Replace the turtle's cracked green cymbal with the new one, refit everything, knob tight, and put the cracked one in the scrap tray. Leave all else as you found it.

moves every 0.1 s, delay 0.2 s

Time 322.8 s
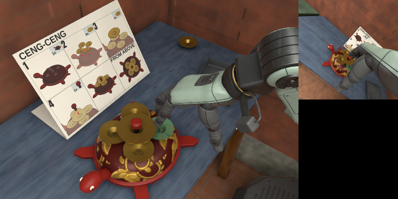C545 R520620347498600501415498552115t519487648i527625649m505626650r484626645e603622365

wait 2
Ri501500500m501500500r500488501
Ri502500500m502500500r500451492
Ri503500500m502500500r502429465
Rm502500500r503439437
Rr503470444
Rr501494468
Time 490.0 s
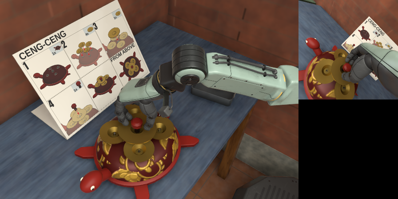C545 R490653381499600501407498536042t519526649i531587650m508587650r486548580e602617382

R499500500499468500500
R499500500499468500500
R499500500498468500500
R500501500498467500500
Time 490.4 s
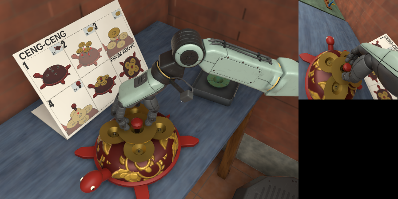C545 R490653382499600501401499486042t519526649i531587650m508587650r486548580e603618388

R500500500499467500500
R500500501499465499500
R499499501499464499500
R499499500499463499500
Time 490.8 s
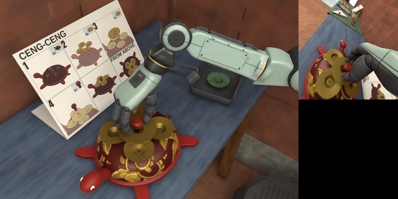C545 R490653382498600500420498440042t519526649i531587650m508587650r486548580e597615393

R500500500499462499500
R500499500499462499500
R500499500499467499500
R500499500500472499500
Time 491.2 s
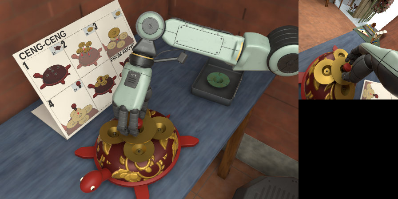C545 R489654381499600499465499406042t519526649i531587650m508587650r486548580e583605398

R501499500500475499500
R500498500500476499500t500502500i500497500m500499500
R500499500500480499500t500505500i500494500m500495500
R500499500500485499500t500508500i500490500m500492500
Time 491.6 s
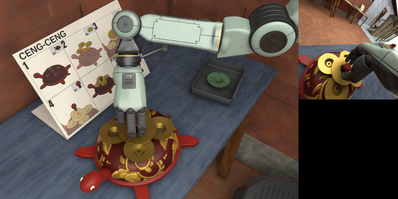C545 R489654381500600498507498400042t519526649i531587650m508587650r486548580e569591399

R500499500500492500500t500510500i500493500m500490500
R500499500t500506500i500493499m500494500
Rt500499499i500498499m500495500
Rt500506498i499495499m500498499
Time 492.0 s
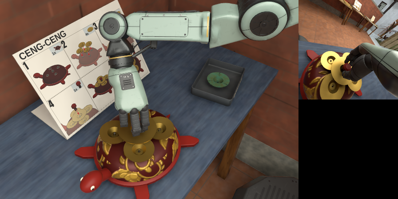C545 R489653381500600498526498403028t519532649i531579651m508578650r486548580e560580399

Rt502519495i499490497m500493497r500501497
R500500500500501500500t503531491i498485496m500489495r500500496
R500500500500508500500
R500500500500516500500t503530490i498485495m499488495r500500497
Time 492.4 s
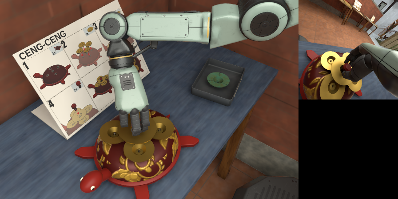C545 R489653381501600498526498403026t519532649i531577650m508577649r486549578e560580399

R501500500500520500500t504532489i497483495m499487495r500500497
R501500500500522500500i497483494m499486494r500500497
R500500500500523500500r500501497
R500500500500527500500t506532488r500501497
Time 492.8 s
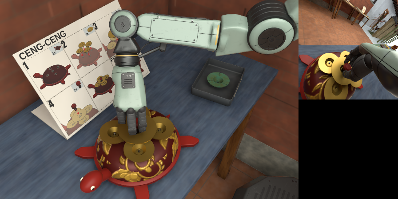C545 R489653381500600498502498400024t518533649i532576650m508577649r486548574e567589399

R500500500500532500500
R500500500500535501500r500501497
R501500500500537501500
R501500500501537500500
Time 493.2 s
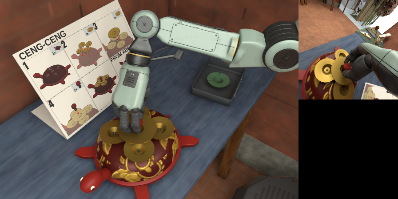C545 R489653382500600498459498409024t519534648i532577650m508577649r486549571e580602398

R500500499501536500500t505532489r500502498
R500500499500535500500
R500500500500534500500
R500500499501533500500
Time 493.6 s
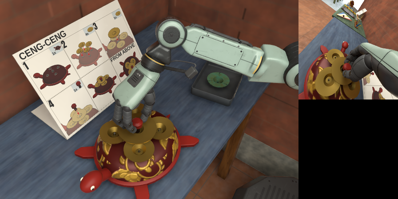C545 R490653382499600498417499444024t519534648i532577650m507577649r486551568e594613394

R500500499501533500500
R500500499501533500500
R500500500501533500500
R500500500501532500500
